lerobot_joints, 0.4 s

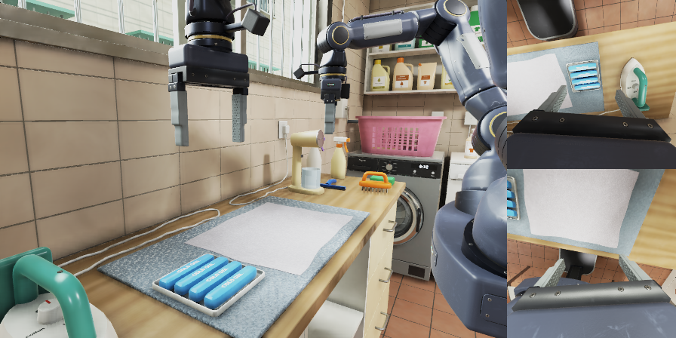R joints -1 25 32 92 -31 79 26, 436 -102 274, 0 0 -100, 26 -97 0, 103. L joints 6 20 0 81 -20 79 -17, 478 335 275, -1 0 -100, 26 97 0, 93. Torso joints 525. Base. Camera 187 697 305, 51 -84 -17, -86 -52 1
{"right_j1.pos": -0.8, "right_j2.pos": 25.1, "right_j3.pos": 32.3, "right_j4.pos": 92.4, "right_j5.pos": -30.6, "right_j6.pos": 79.5, "right_j7.pos": 26.4, "right_grip.pos": 94, "left_j1.pos": 6.4, "left_j2.pos": 19.5, "left_j3.pos": 0.2, "left_j4.pos": 80.6, "left_j5.pos": -20.3, "left_j6.pos": 78.6, "left_j7.pos": -17.2, "left_grip.pos": 85, "t1.pos": 524.6, "forward.pos": 0.0, "left.pos": 0.0, "turn_left.pos": 0.0}

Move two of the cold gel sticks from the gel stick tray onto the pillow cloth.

{"right_j1.pos": 7.7, "right_j2.pos": 23.2, "right_j3.pos": 33.6, "right_j4.pos": 99.1, "right_j5.pos": -32.2, "right_j6.pos": 73.5, "right_j7.pos": 5.1, "right_grip.pos": 84, "left_j1.pos": 9.0, "left_j2.pos": 22.9, "left_j3.pos": 2.6, "left_j4.pos": 84.5, "left_j5.pos": -21.9, "left_j6.pos": 71.6, "left_j7.pos": -32.7, "left_grip.pos": 65, "t1.pos": 524.7, "forward.pos": 0.0, "left.pos": 0.0, "turn_left.pos": 0.0}
